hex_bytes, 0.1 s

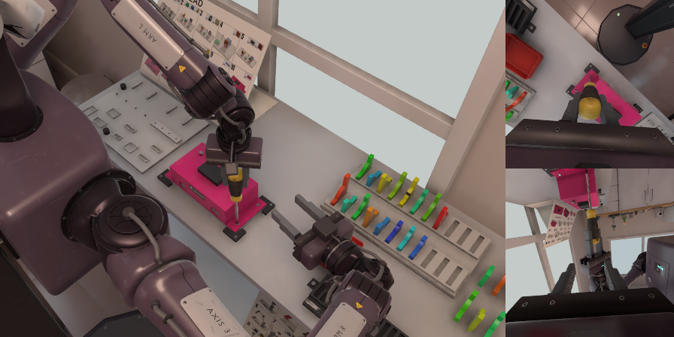R 69 801 553, -62 6 78, -78 -4 -62, 50. L -38 850 662, 0 100 0, -99 0 12, 31. Base. Camera 1038, 0 77 63, 100 0 0

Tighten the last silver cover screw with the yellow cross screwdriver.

8008008008008008008B0800800800800800800FFC800800800
